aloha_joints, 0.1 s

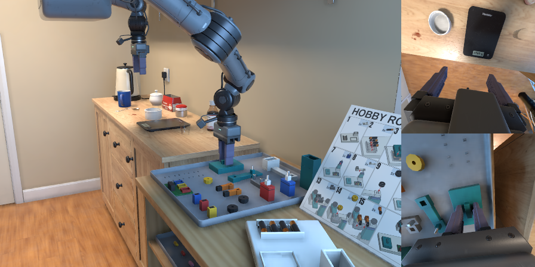R joints 48 29 -84 77 -64 -31 127, 428 -161 38, 1 1 -100, -3 100 1, 25. L joints 5 92 -21 119 -75 -6 118, 319 473 283, 0 0 -100, 0 -100 0, 94. Torso joints 738. Base. Camera -132 -1178 441, 40 88 -26, 91 -42 0
[0.094, 1.603, -0.366, 2.072, -1.316, -0.101, 2.051, 1.00, 0.835, 0.504, -1.460, 1.337, -1.112, -0.540, 2.209, 0.27, 0.738, 0.000, 0.000, 0.000]

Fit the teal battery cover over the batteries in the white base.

[0.094, 1.603, -0.366, 2.072, -1.316, -0.101, 2.051, 1.00, 0.835, 0.504, -1.460, 1.337, -1.111, -0.539, 2.208, 0.00, 0.738, 0.000, 0.000, 0.000]
